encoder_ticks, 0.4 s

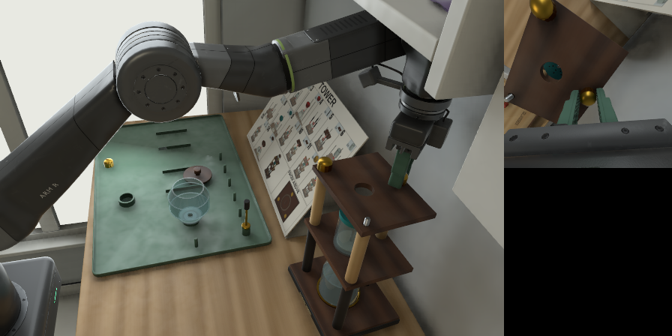R joints -2 62 14 0 104 49, 780 -40 306, 0 0 -100, 73 69 0, 25. Torso joints 511. Base. Camera 416 -498 734, 19 76 -62, 97 -22 3
2025,2748,2209,2047,3234,2602,25,511,0,0,2048

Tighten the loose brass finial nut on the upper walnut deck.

2025,2749,2206,2048,3237,2660,0,511,0,0,2048
